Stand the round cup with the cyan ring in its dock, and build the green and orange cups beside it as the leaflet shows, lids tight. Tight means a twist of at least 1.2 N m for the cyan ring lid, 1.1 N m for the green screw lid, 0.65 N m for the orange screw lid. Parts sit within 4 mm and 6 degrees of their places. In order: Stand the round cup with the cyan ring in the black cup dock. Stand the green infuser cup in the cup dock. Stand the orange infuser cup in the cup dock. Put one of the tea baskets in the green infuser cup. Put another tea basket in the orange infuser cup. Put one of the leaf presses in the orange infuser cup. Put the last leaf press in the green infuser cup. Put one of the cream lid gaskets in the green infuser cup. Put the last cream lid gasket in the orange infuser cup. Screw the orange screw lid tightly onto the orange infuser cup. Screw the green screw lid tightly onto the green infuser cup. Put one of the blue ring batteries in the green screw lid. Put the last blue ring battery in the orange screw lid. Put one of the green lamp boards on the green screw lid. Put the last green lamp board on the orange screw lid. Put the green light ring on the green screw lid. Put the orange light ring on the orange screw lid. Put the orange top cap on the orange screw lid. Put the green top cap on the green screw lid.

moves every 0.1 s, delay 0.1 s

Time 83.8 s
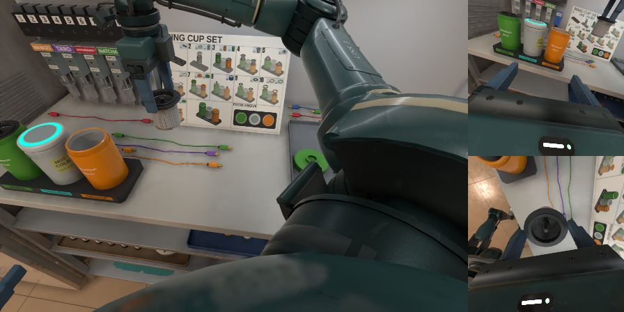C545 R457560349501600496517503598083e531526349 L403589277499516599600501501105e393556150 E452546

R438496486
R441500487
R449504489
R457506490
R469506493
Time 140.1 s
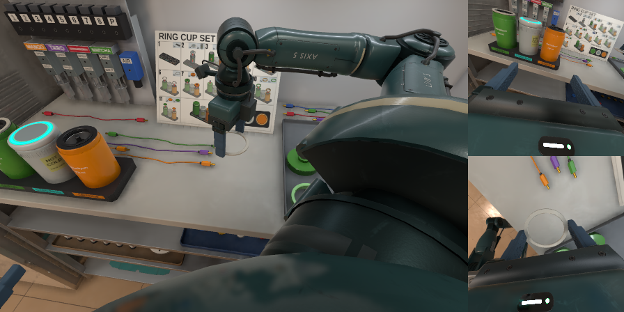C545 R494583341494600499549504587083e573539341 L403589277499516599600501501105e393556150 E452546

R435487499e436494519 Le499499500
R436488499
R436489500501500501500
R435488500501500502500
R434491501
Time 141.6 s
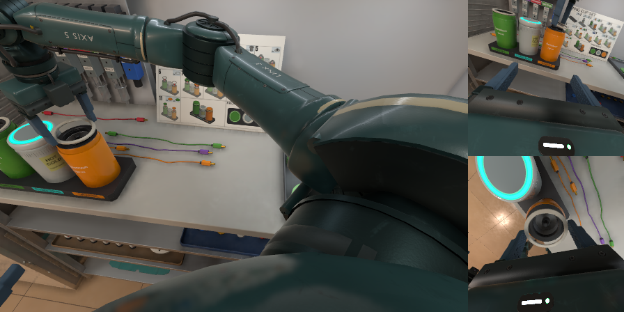C545 R411574340490600501548504587083e492533336 L403588277499516599600501501105e393556150 E452546

hold
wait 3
R500504500
R499507500
R499508500
R499506500
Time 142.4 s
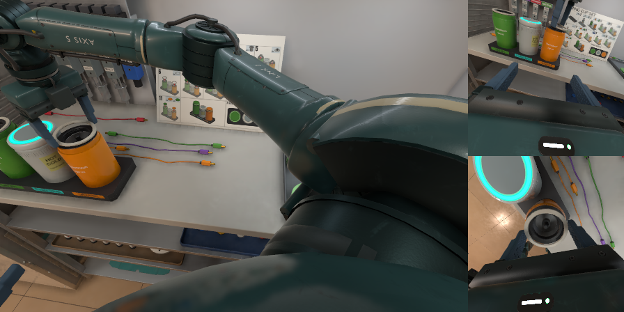C545 R411576340490600501548504587083e492534336 L403588277499516599600501501105e393556150 E452546

R497504501500500499500
R496503502499500498500
R497503501497501495500
R500504500496501492500
R501503499497500494500
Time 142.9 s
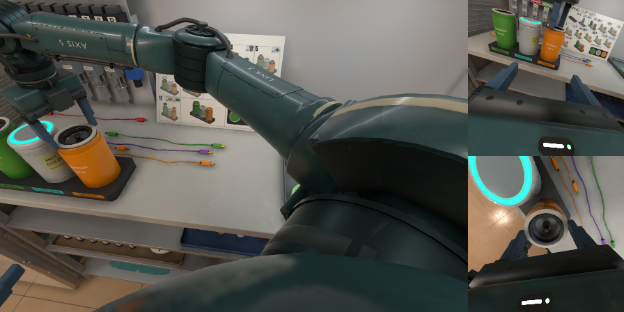C545 R409578341496600498549504587083e488534334 L403588277499516599600501501105e393556150 E452546

hold
hold
R500502500
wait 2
R500502500499500500514 L504502515500498500500
R501501500499500500509 L508506532501496500500
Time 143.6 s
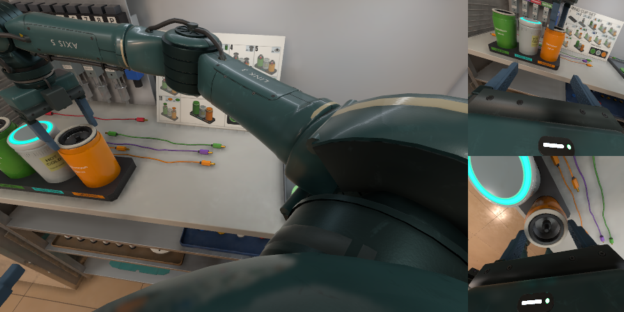C545 R409578341499600497549503587083e485534332 L403588277499516599600501501105e393556150 E452546

R503494501 L511508546501494500500
R509487502500500500500 L513509551501492500500
R524486500 L514508553501491501500
R542492499500499500513 L514508553501490501500
R557498500500498500500 L513508551501491500500
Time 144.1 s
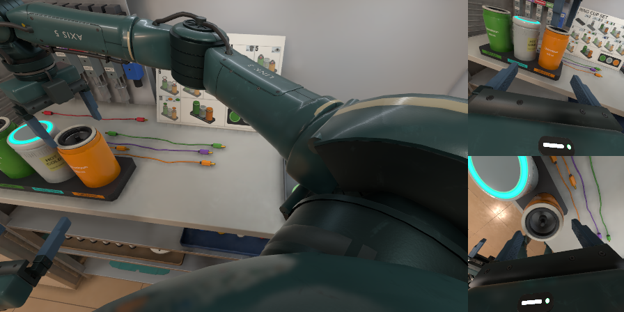C545 R414574341499600497549503587097e490532335 L409592299488514598599501512105e386565177 E452546

R564501500499497500500 L512508547501493500500
R567503499 L509506535501495500500
R568505499499498499500 L506503523
R570507499500498499500 L503501511
R570508499500497499500 L501500504
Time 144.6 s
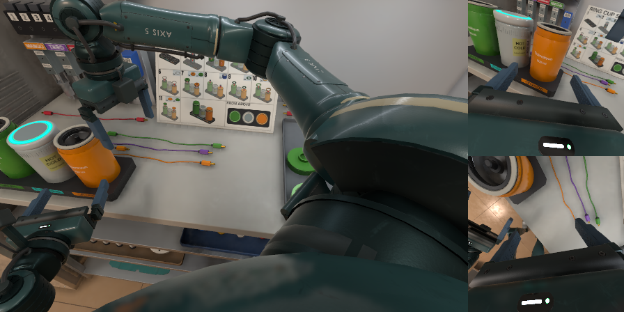C545 R450575340499600497545503589110e528536350 L414596320477512597597501523105e390574202 E452546

R570508499499497499500e569502499
R569509499499497499500
R569509498
R568509497500497499500 L500500500
R568510498500497499500
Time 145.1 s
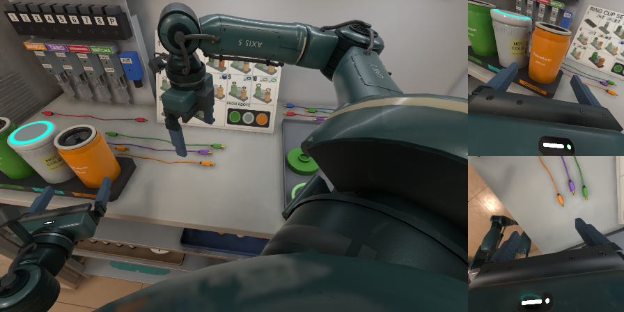C545 R482579340499600497541503591110e558538347 L414596321477512597597501523105e391574202 E452546

R569512500499497499500
R568511501499497500500
R567509500500496500500
R567508499500496499500e555496440
R567508500500496499500e546498436
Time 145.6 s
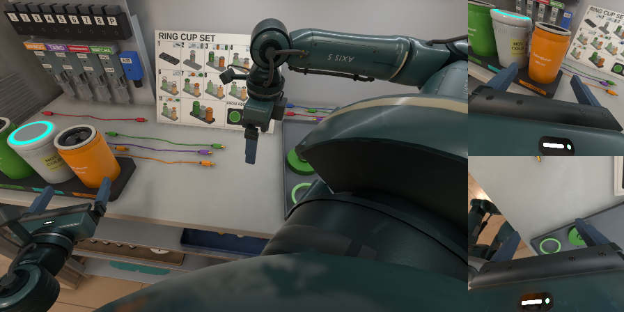C545 R521585339499600497535503594110e598536319 L414596321477512597597501523105e390574202 E452546

R566509503500497500500e536497435
R567510504500497500500e528498436
R568511502500496499500
R567511501500496499500
R568510501500496499500e508500450
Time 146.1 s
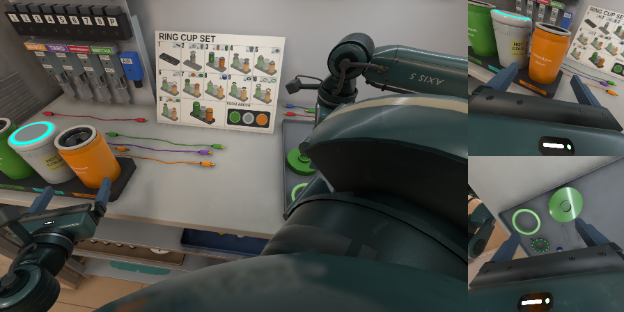C545 R552590340500600497530503595110e611536291 L414596321477512597597501523105e391574202 E452546

R567508502500496499500e504501458
R567507502500497500500e501501467
R567507503500497500500e500500474
R567507503500497499500e500503481
R567507502500497499500
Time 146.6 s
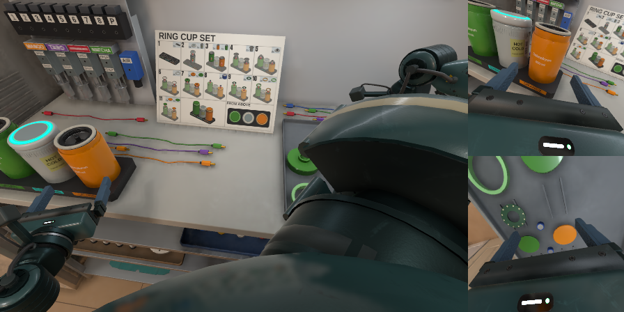C545 R588594340500600496524504597110e613535270 L414595321477512597597501523105e391574202 E452546

R567508501500497499500
R568510500500497499500e500505499
R567510501e501508505
R566510501500498500500
R565509500
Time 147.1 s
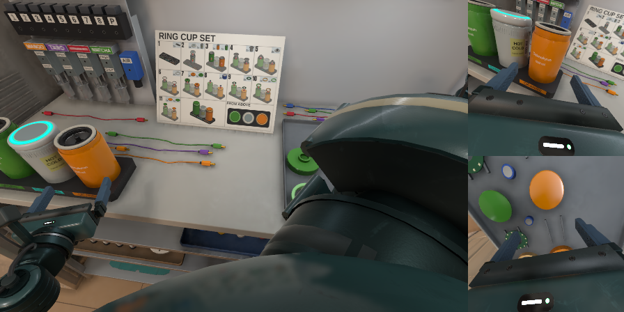C545 R623599340500600496519504598110e613538267 L414596321477512597597501523105e391574202 E452546

R564509499501498499500
R557507499
R548506499500499499500
R534505499500499499500
R522503499
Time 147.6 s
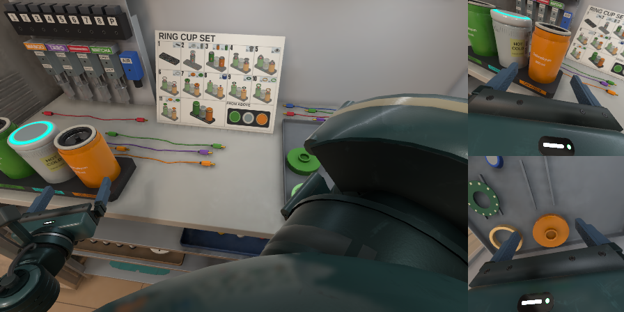C545 R654603338500600496517504598110e613541278 L414596321477512597597501523105e391574202 E452546

R511501501
hold
hold
hold
hold
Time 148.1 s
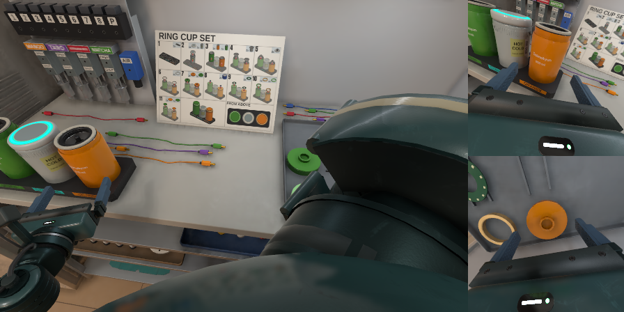C545 R660604338501600496516503599110e613541283 L414596321477512597597501523105e391574202 E452546

hold
hold
R502509500
R503517501
R503522501e498515506
R501522501
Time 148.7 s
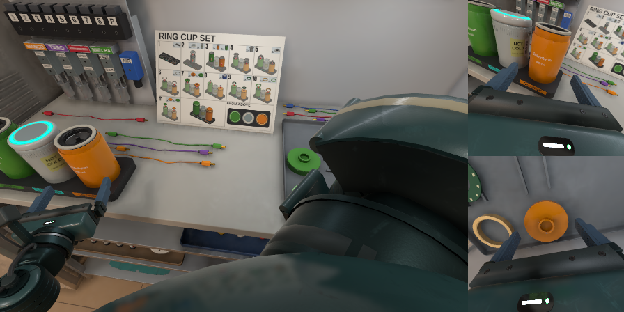C545 R661608338501600496516503599110e612543284 L414596321477512597597501523105e391574202 E452546

R501518500
R500512500
R500506500
hold
hold
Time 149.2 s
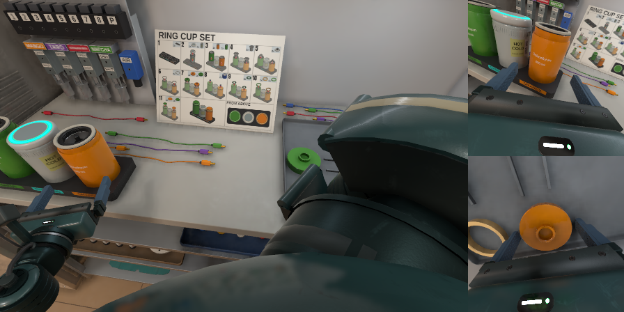C545 R661615338501600496516503599110e612548286 L414595321477512597597501523105e390574202 E452546

R500500500500500500475
hold
hold
hold
hold
hold
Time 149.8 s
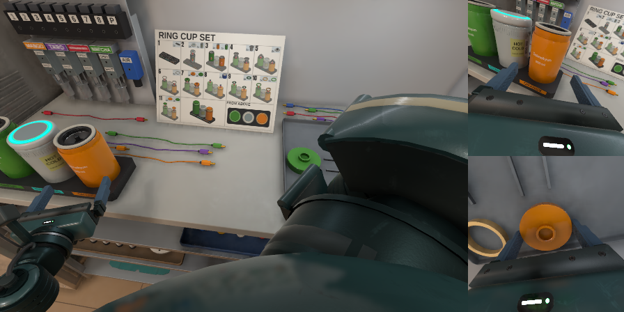C545 R661615338501600496516503599095e612548286 L414595321477512597597501523105e390574202 E452546

R500499500
R500491500
R500482500
R500480500
R499484500
R500492501
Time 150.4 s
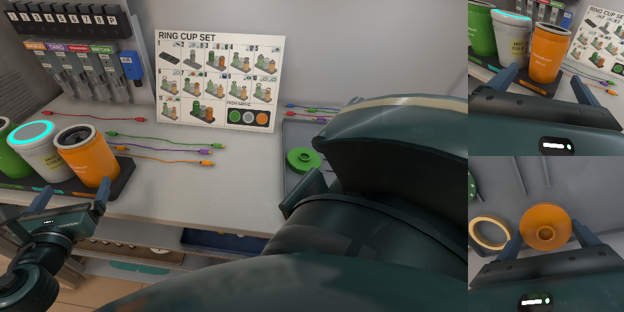C545 R661608338501600496516503599095e612545285 L414595321477512597597501523105e390574202 E452546

R500497500
hold
hold
R487497500500498500500 L497502514
R471494501500495500500 L494504528
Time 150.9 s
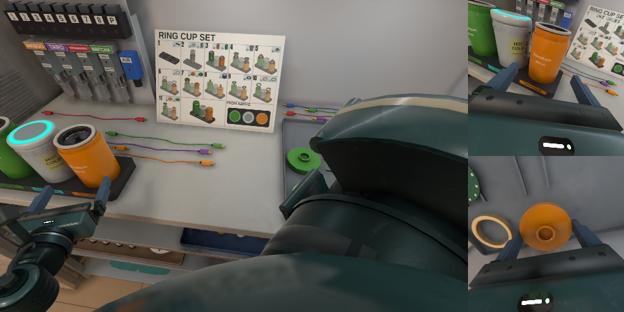C545 R661607339501600496516503599095e612543284 L414595321477512597597501523105e390574202 E452546

R453491502500492500500e503494468 L492505538
R441490503500489501500e502494471 L492507540
R435490503500487501500e500493474 L493506537
R433490503500485501500e500492482 L495504532
R434488502500484501500e500493488 L495502524
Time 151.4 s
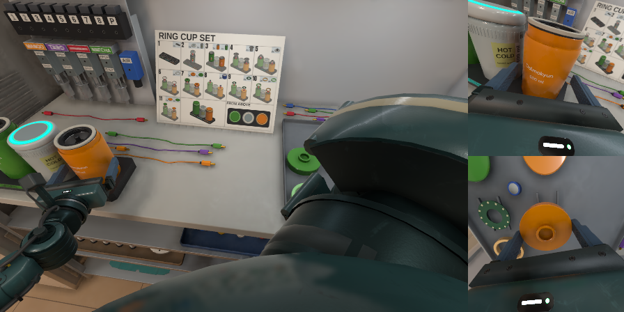C545 R634603340502600497498503600095e613540270 L411599340477512597597501523105e396576216 E452546

R434488502499483501500e500495494 L496503517
R434487502500482501500 L497501509
R433488502500481501500 L500500503500500500477
R434489501500480501500e500496512 L500501500
R433491501499479500500e501498517
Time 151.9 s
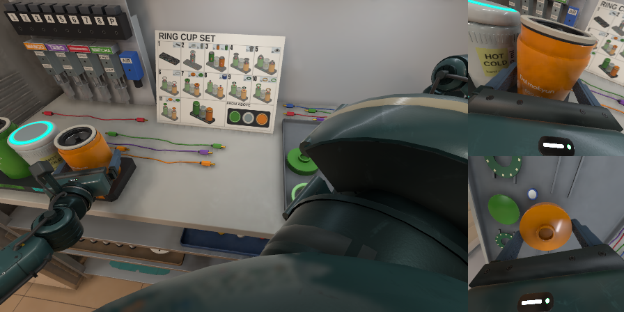C545 R600596340503600498467503594095e613536267 L409599347477512597597501523100e399575222 E452546

R434492501500479500500e500498523
R435492500500478501500e499498528
R436491500499478501500e498501535
R435490500499477501500e495501543
R433488501500477501500e490501551
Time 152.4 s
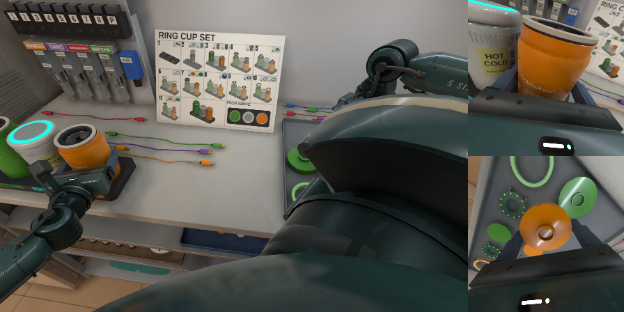C545 R564591341504600498430504572095e612535285 L409599347477512597597501523093e399575222 E452546

R433488500500477500500e486503556
R434488499500477500500
R435489499500476501500
R436489499500477501500
R435489499500477501500
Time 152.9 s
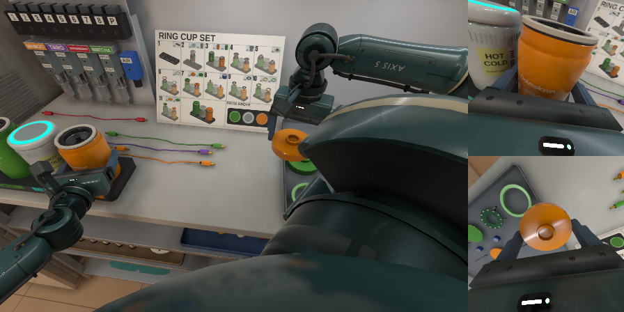C545 R530585341504600500407504537095e600536317 L409599347477512597597501523093e399575222 E452546

R436488499500477500500
R436487498500477500500
R436487499500478501500
R435487499500478501500e435499538
R435488500500479500500e434496530 Le500499500
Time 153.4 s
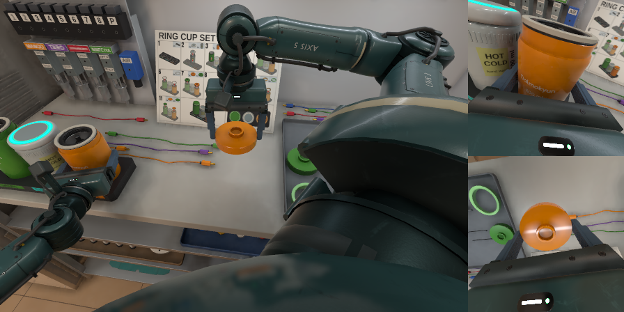C545 R500579341504600501400504500095e577538339 L409599347477512597597501523093e399575222 E452546

R436488501500479500500
R436488500500480501500
R434487499500481501500
R433488498501482501500
R433489498501483501500
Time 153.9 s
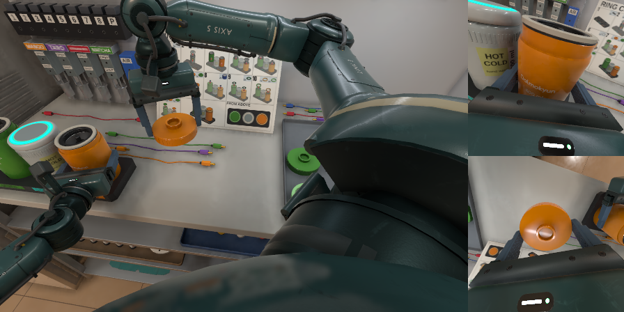C545 R467573341503600502407504465095e541536350 L409599347477512597597501523093e399575222 E452546

R433492499501484501500
R433494499500485501500
R435497500500486501500
R438499500501488501500
R445503501501491501500
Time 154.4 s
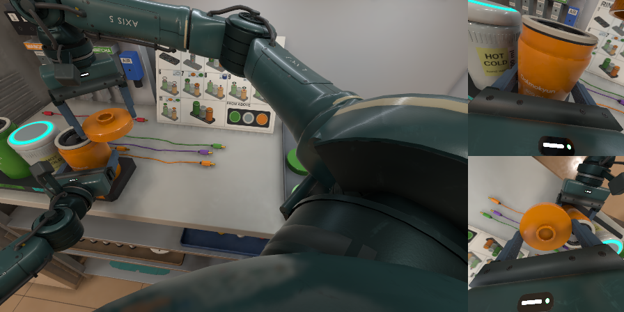C545 R432569340503600502420503440095e507533345 L409599347477512597597501523093e399575222 E452546

R453506501501494501500
R466507502
R478506502
R490504503
hold
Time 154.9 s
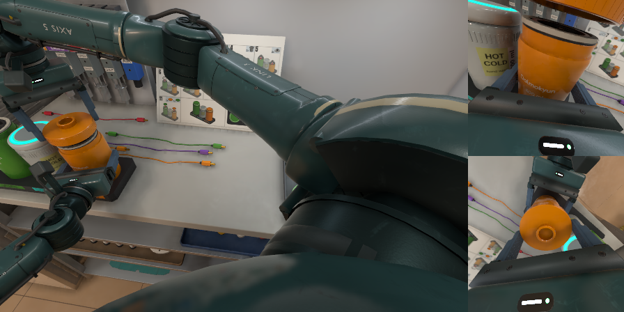C545 R413572340502600503425503434095e485531331 L409599347477512597597501523093e399575222 E452546

hold
hold
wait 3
R500506501
R500512501
R500514501
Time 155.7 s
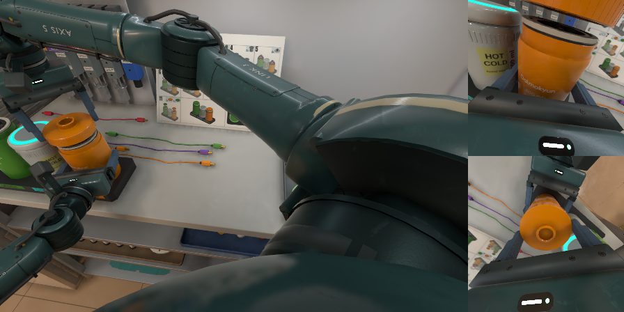C545 R413573341501600504424503435095e485532331 L409599347477512597597501523093e399575222 E452546

R500512501
R500511500
R500510500
R500506500
R500506501500503500500
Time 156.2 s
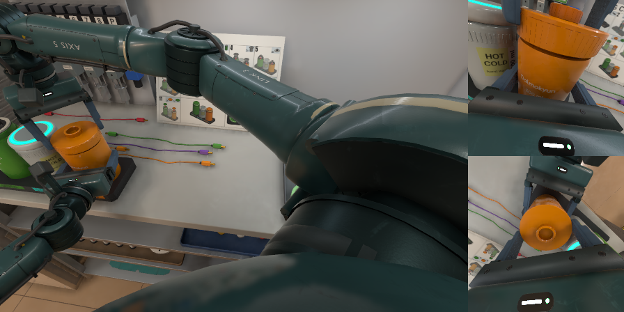C545 R413579341501600504424503435095e486535332 L409599347477512597597501523093e399575222 E452546

R499506501500522500500
R499506501500542500500
R499506501500552500500
R499506501500554500500
R499506501500555500500
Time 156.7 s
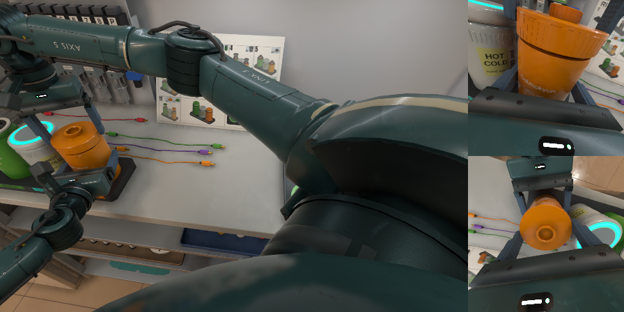C545 R413579341503600503403503477095e485535332 L409599347477512597597501523093e399575223 E452546

R499505501500556500500
R499505501500555500500
R499505501500555500500
R500505501500555501500
R500505501500555501500
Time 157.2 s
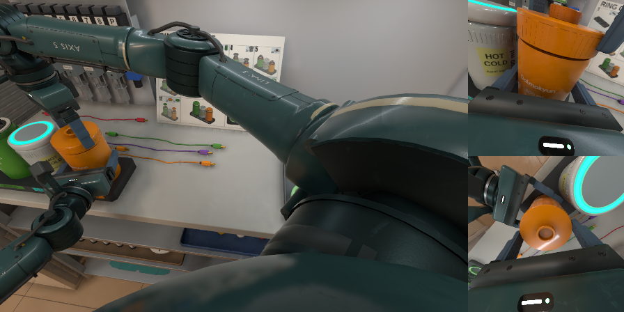C545 R412579340504600499426504568095e485535332 L409599347477512597597501523093e399575223 E452546

R499505501500555500500
R499505501500555500500
R499505501500555500500
R499505502500555500500
R499504502500555500500
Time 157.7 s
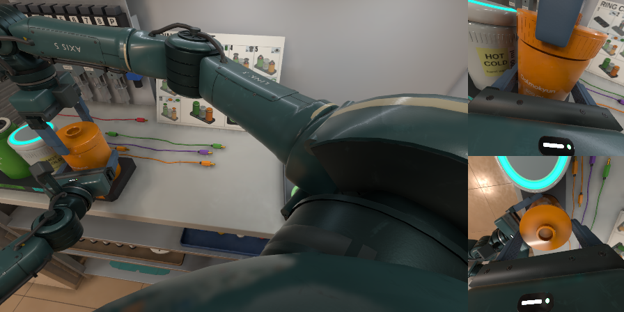C545 R410579340501600496524503597095e485536332 L409599347477512597597501523093e399575223 E452546

R499504502500555500500
R499504502500555500500
R499504502501555500500
R499504502501556500500
R499504502501556500500
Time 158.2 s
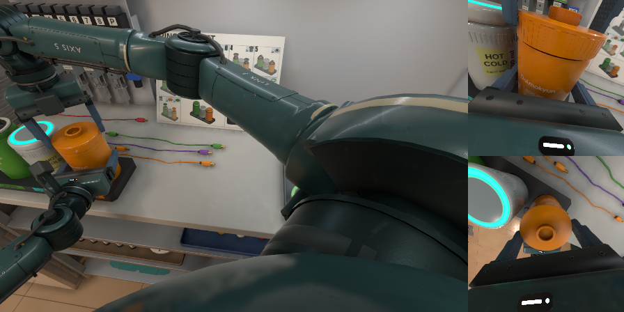C545 R410579342498600497590503544095e485536332 L409599347477512597597501523093e398575223 E452546

R499503502500555500500
R499503502501555500500
R499503502501555500500
R500503502501552500500
R500503502500540500500
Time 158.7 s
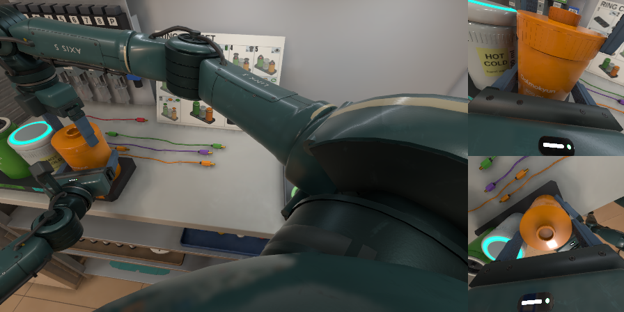C545 R411579343496600500586503449095e485536332 L409599347477512597597501523093e399575223 E452546

R500503502500527500500
R500503502500519500500
R500502502501517500500
R500502502500512500500
L500500500
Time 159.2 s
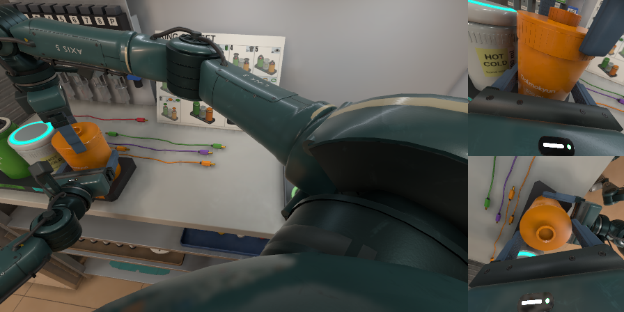C545 R412579343497600502554503416095e486537332 L409599347479512597598501521093e398575222 E452546

R500502502500505500500
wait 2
R500502502500501500500
R500503502500498500514 L500500500500497500514
R500503502500498500508 L500500500500497500512
hold
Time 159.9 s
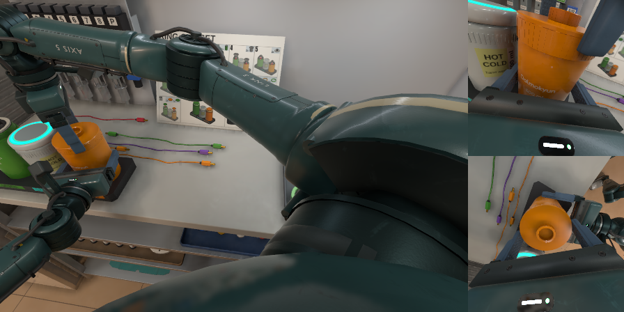C545 R412580343497600502553503415098e485537332 L409599347478512597598501522095e398575222 E452546

hold
R500497499 L500500498
R500487499 L502499488
R502476500 L504497476
R510473501501496500500 L506495466
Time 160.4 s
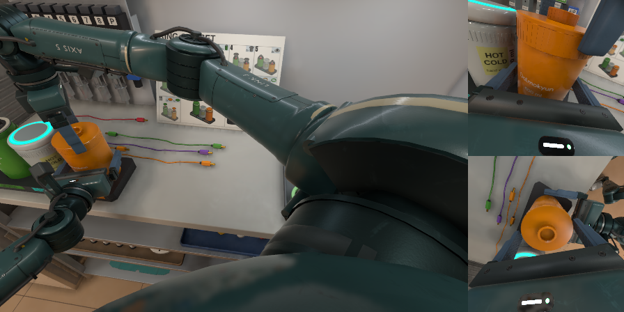C545 R412578343497600502554503416103e485536332 L410599345477512597597501523105e398575221 E452546

R523479503501491500500 L507494462
R541489506500484500500 L505493459500501500500
R557496509499478500507e557500534 L501492456500503500500
R566502509499474500500 L495492453499505500500
R568506508500474500500 L491492450499506500500
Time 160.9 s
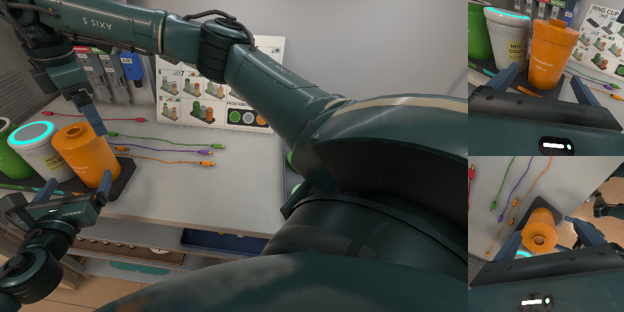C545 R428570345496600502570504429107e501533342 L412596324478512597598501522105e391574204 E452546

R568510507500473499500 L490492447499507500500
R568512507499472499500 L490491446499508500500
R567515506499471499500 L491491446499509500500
R566518506500471499500 L491492447499508500500
R565520506500470499500 L491492451499507500500
